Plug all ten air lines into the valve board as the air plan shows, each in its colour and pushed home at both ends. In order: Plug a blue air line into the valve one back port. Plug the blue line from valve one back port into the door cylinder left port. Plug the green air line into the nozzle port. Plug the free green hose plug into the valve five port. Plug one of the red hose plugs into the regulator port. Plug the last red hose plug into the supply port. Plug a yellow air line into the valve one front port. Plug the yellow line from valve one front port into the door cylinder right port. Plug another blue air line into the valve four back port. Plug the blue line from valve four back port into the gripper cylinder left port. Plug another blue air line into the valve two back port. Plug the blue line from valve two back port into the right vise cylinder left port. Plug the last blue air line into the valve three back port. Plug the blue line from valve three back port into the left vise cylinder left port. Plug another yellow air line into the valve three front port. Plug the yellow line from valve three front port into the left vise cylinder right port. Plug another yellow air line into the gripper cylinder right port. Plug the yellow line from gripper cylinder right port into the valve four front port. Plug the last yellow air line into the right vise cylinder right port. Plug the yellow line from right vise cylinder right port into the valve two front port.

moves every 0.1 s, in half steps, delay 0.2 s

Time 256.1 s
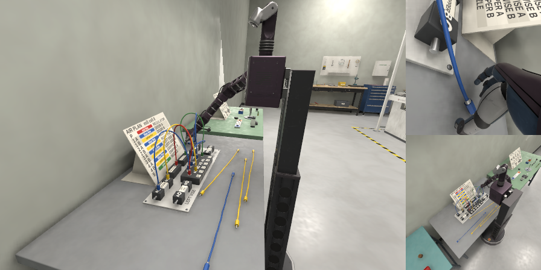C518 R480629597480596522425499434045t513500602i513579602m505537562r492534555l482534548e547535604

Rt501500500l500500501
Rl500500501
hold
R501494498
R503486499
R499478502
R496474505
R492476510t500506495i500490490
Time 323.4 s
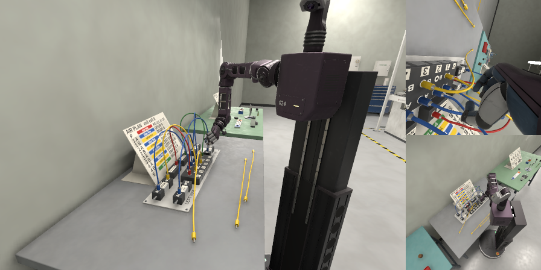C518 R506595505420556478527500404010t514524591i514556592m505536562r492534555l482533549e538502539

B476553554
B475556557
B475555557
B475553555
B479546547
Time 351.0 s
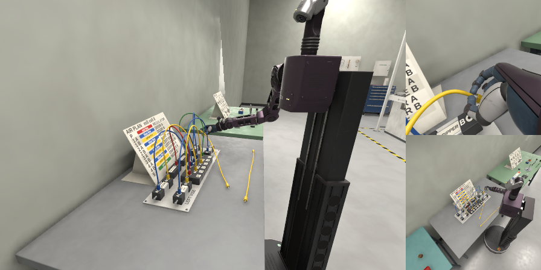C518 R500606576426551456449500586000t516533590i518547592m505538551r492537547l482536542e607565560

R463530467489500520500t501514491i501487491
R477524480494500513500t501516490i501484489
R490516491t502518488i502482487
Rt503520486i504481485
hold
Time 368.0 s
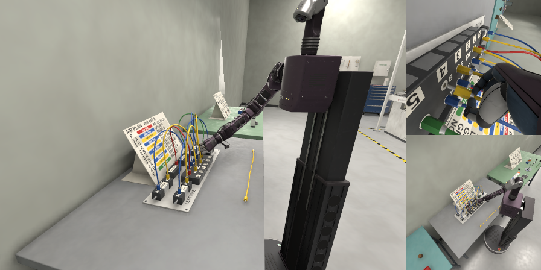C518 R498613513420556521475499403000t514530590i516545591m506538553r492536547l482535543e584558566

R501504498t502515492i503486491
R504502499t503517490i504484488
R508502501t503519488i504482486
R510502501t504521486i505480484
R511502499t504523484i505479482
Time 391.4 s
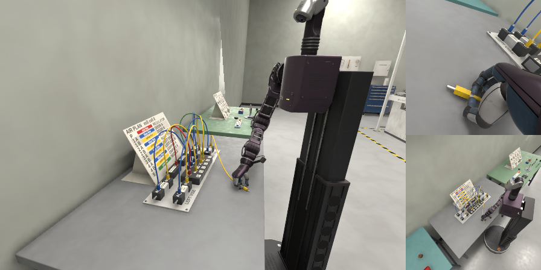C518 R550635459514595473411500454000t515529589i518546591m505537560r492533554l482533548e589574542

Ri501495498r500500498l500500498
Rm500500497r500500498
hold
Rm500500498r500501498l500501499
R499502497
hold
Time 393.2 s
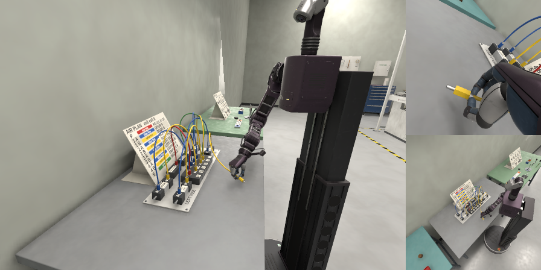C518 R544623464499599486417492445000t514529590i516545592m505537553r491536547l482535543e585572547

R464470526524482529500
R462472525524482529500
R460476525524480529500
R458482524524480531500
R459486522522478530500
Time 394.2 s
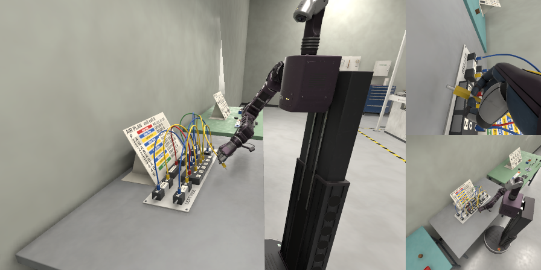C518 R524610478450585516448485416000t514529590i516545592m505537553r491536547l482535543e574563555

R420496537525480527500e467470517
R413506541525480527500t502513493i503488492e467472510
R413510539523480525500t502512494i503489493e471478505
R429510531518484521500t502515492i503487491e479486499
R451506522514490515500t502517491i503485489
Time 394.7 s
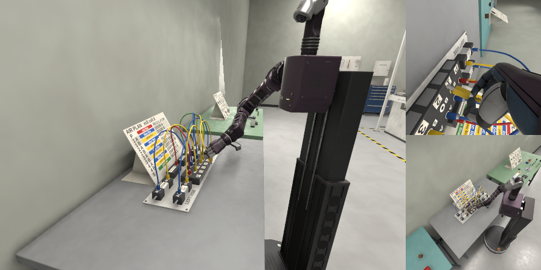C518 R506607487428566521466493406000t514529590i516545592m505537553r491536547l482535543e567556559

R475502511t502516491i503485490
R491500503503498503500t501512494i502489493m500501499r500501499l500500499
hold
hold
hold
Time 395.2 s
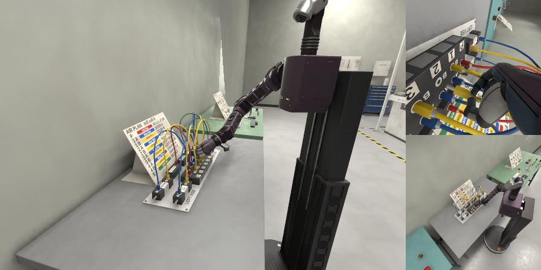C518 R494608492420556522474500403000t514530590i516545592m505538553r491536547l481535543e564554559

hold
hold
R503498497
hold
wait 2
R496504494
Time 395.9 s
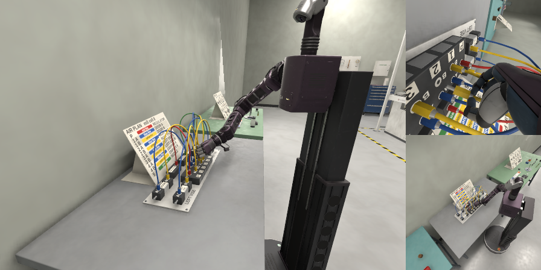C518 R495608492420556521474500403000t514530590i516545592m505538552r491537546l481535542e564554559

R490510492
R487516489
R486518491501500498500
R492516493
R497510497
R501508498t502514492i502486491m500500501
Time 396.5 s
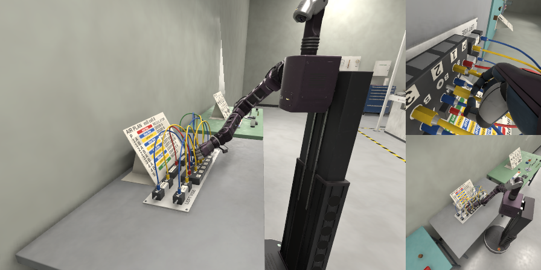C518 R492610491420556522474500403000t514530590i516545592m505538552r491537546l481535542e563556556

Rt502517491i503484489
Rt502512493i502488492
Rt501512494i502489493
hold
hold
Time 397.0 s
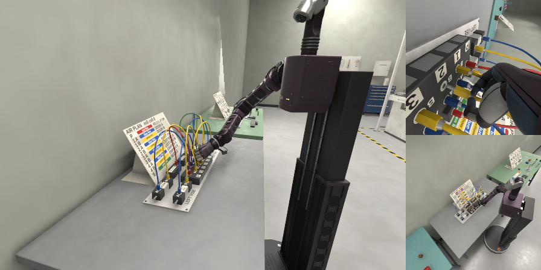C518 R492612491420556521474500403000t514530590i516545592m505538553r491537546l481535542e563556555

hold
R498498499
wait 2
Rt502515492i503486491
Rt502517490i503484488
Rt503519488i504482486
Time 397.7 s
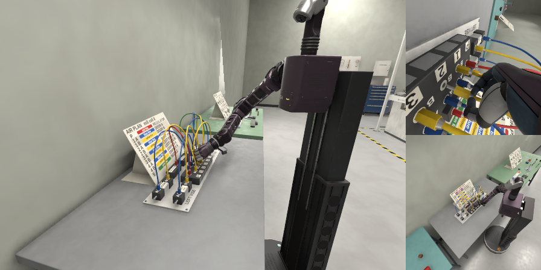C518 R492612491420556521474500403000t514530590i516545592m505538553r491537546l481535542e563556555

R501500498t504522485i505480483
R503502499t503518489i504483487m500500499
R503506499t502514493i503487492
R503508499t501512494i502489493
R501508498
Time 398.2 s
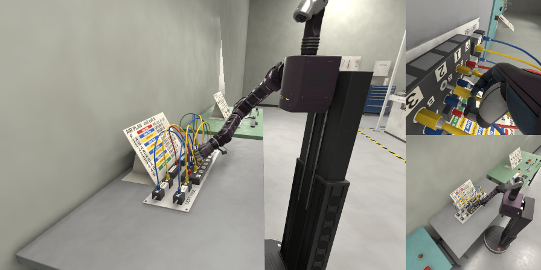C518 R492612491420556521474500403000t515530590i516544592m505538553r491537546l481535542e563556555

R501506498t502514492i503487491
R504506499t502516491i503485489
R508506501t503518489i504483487m500500501
R509500499t503517490i504484488
R513500500t502513493i503487492m500499500
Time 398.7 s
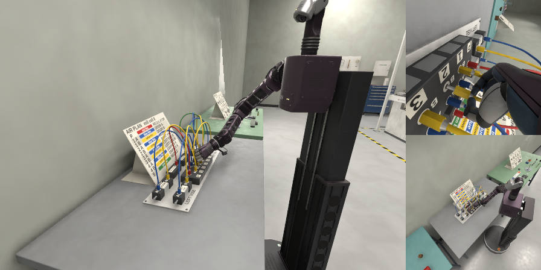C518 R492613491420556521474500403000t514530590i516545592m505538552r491537546l481535542e564557555

R515500501t502516491i503485490
R515500501t503518489i504483487
R511502499t503520487i504481485
R507506498t504522485i505479483
Rt504524483i506478481
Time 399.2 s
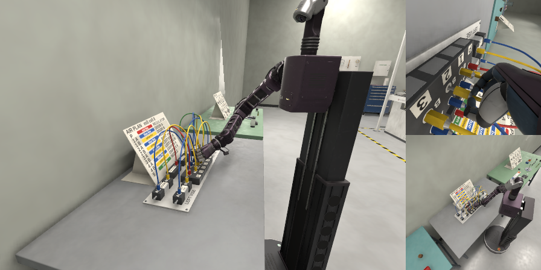C518 R494613491420556522474500403000t514530590i516545592m505537552r491537546l481535542e565557556

R505506497500500500500
hold
Ri506478480
hold
Rt504525481i506477478
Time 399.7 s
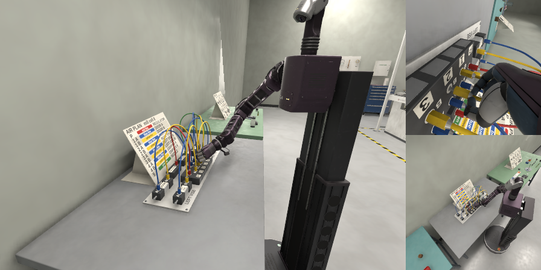C518 R495613492420556522474500403000t514531590i516545592m505537552r491537546l481535542e566558556

R504508501t505526480i507476477
R507510504
R508516503
R506518500
R504522499
R504524499
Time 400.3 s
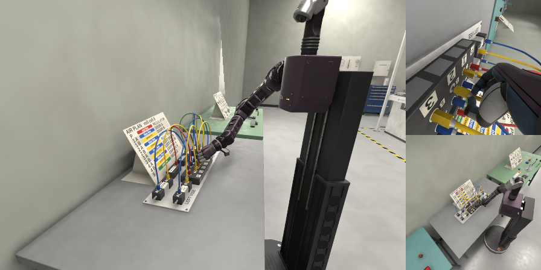C518 R495614492420555522474500403000t514531590i516545592m505537552r491537546l481535542e567558556

R504524499
hold
hold
R504510499i507475478r500500501
R504506499t503518487i504481485m500500503r500499502l501499502
R504502499t501504496i501496495m500500506r500499503l501499503
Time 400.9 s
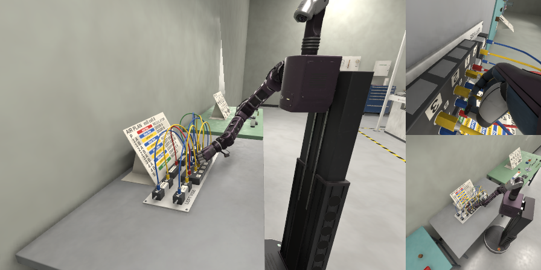C518 R495616492419555521474499403000t514532590i516546592m505537552r491537546l481535542e567559555

R504500499t500494500i499508499m500499507r500498507l501498506
R504498499t500491502i499509500r500499504l500499504
R505496497t500491502i499509500m500500502r500499504
R510490495t500495501i499504501m500500502r500500504l500500501
R521482492t500499499i500501500m500500503l500500501
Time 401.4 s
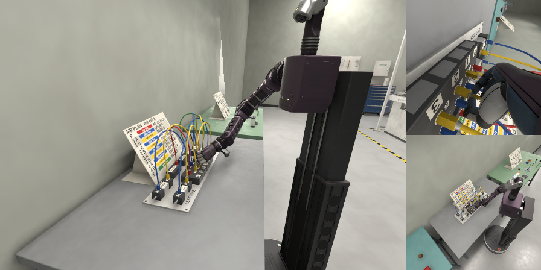C518 R496616492420556521474500403004t514527590i515552591m505536559r491534552l482533547e567559556

R542470487t500501499i500499500r500500503l500500501
R563458481r500499501l500500501
R584450475t500501500r500499500e522492524
R595446472r500500499l501500501e525496519
R600446470e529502514
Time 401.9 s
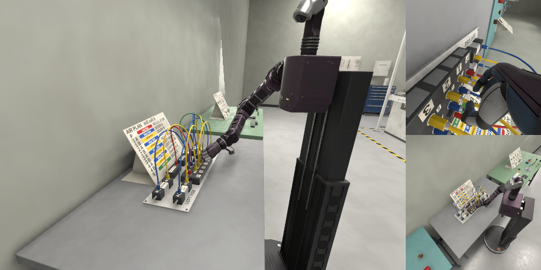C518 R503610490420556521474500403010t514523590i514556591m505536562r491534556l481533549e569557559

R596450471e530510506
R575460476e525512502
R554472484e517510499
R527486490
R510496495
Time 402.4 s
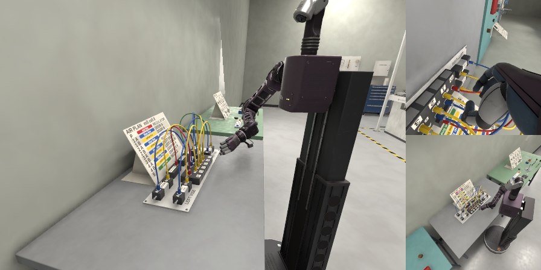C518 R526598484420556521474500403009t514524590i514555591m505536562r492534556l482533550e576558562

hold
hold
hold
hold
hold
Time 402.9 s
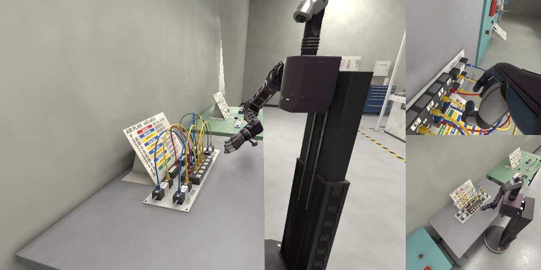C518 R529596483420556521474500403009t514524590i514555591m505536562r492534556l482533550e577559562

hold
hold
hold
hold
hold
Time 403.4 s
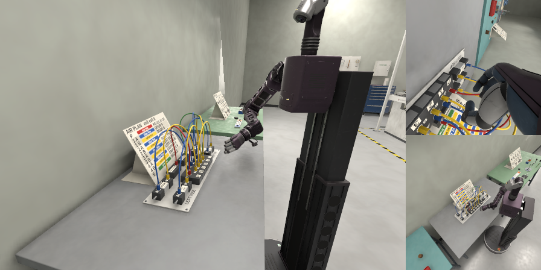C518 R529596483420556521474500403009t514524590i514555591m505536562r492534556l482533550e577559562

done
